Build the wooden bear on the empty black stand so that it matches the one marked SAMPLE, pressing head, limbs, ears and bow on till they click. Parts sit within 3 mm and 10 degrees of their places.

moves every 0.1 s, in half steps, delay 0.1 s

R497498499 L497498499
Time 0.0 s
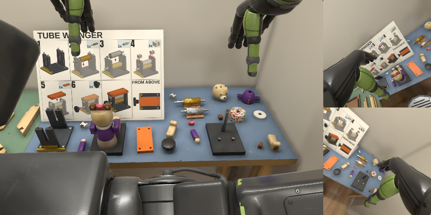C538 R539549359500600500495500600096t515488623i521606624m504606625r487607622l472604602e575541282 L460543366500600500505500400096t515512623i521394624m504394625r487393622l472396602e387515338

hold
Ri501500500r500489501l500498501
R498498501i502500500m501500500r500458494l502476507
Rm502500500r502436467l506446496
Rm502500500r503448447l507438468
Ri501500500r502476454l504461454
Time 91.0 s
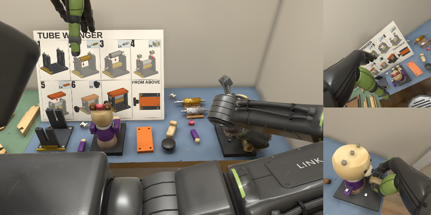C538 R562622374502592538600498500015t515532624i524561625m506563625r490543556l478542551e578550300 L461543366500600500505500400096t515512623i521394624m504394625r487393622l472396602e387515338

R495498503
R495500503
R497498504
R500498504
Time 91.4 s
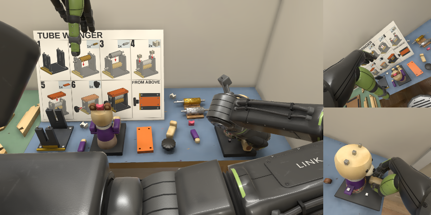C538 R561622374502593538600498500015t515532624i524561625m506563625r490543556l478542551e578551301 L460543366500600500505500400096t515512623i521394624m504394625r487393622l472396602e387515338

R502500503
R501502502
R499502498t503528489i498489496m499482490
R499504498
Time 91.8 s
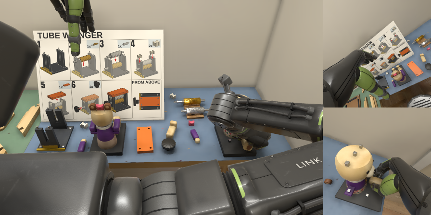C538 R562622375502592538600498500015t515532624i524561625m506563625r490543556l478542551e578551301 L460543366500600500505500400096t515512623i521394624m504394625r487393622l472396602e387515338

hold
R500502500
R500500500
R502500499
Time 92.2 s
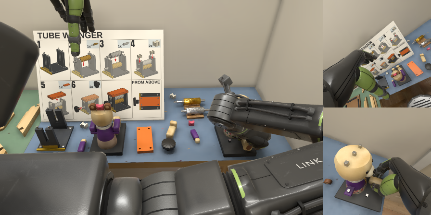C538 R562622375502592538600498500015t516532624i524561624m507562625r490543556l478542551e578551301 L460543366500600500505500400096t515512623i521394624m504394625r487393622l472396602e387515338

R504498500
hold
R499500498
R496502497
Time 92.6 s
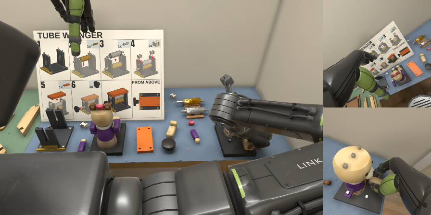C538 R562622375502592538600498500015t516532624i524561624m507562625r490543556l478542551e578551300 L461543366500600500505500400096t515512623i521394624m504394625r487393622l472396602e387515338

R497504499
R497504499
hold
R497506499
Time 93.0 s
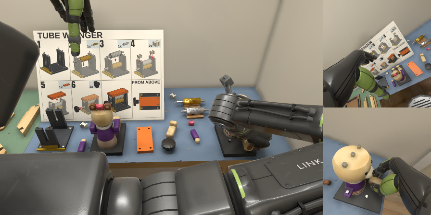C538 R562622375502592538600498500015t516532624i524561625m507562625r490543556l478542551e578551300 L460543366500600500505500400096t515512623i521394624m504394625r487393622l472396602e387515338

hold
R497506499
hold
hold
R497508499500500500500
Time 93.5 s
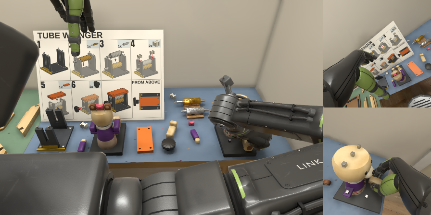C538 R562622375502592539600498500015t516532624i524561624m507562625r490543556l478542551e578551300 L460543366500600500505500400096t515512623i521394624m504394625r487393622l472396602e387515338

hold
R497510499501500502500
R497512499
R497512499501500502500
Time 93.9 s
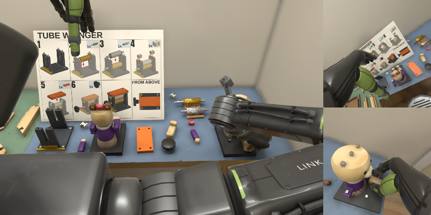C538 R562623375502592540600498499015t516532624i524561624m507562625r490543556l478542551e579551300 L460543366500600500505500400096t515512623i521394624m504394625r487393622l472396602e387515338

R497512499
R497512499500500500500
R497512499502500499500
hold
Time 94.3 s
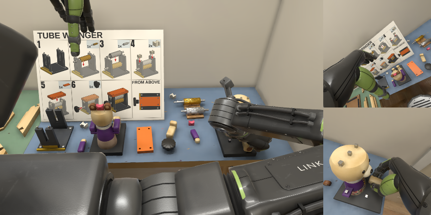C538 R562623374503591542600497499015t517532624i524561624m507562625r490543556l478542551e579552300 L460543366500600500505500400096t515512623i521394624m504394625r487393622l472396602e387515338

R497510499501498502500
Rt501529488i498489497
R498506501
hold
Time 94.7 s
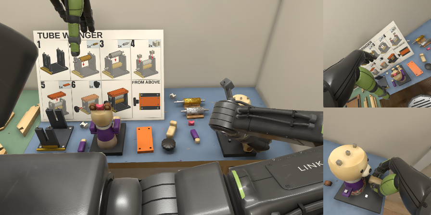C538 R562623374502590544600498500015t517532624i524562625m507562625r490543556l478542551e579551299 L460543366500600500505500400096t515512623i521394624m504394625r487393622l472396602e387515338

hold
R497506499
hold
hold
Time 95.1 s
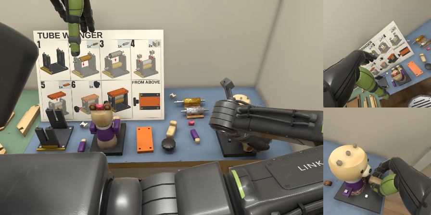C538 R562623374502590544600498500015t517532624i524562625m507562625r490543556l478542551e578551299 L460543366500600500505500400096t515512623i521394624m504394625r487393622l472396602e387515338

R498504501
R497502499
hold
R497500499
R496498500t500529488
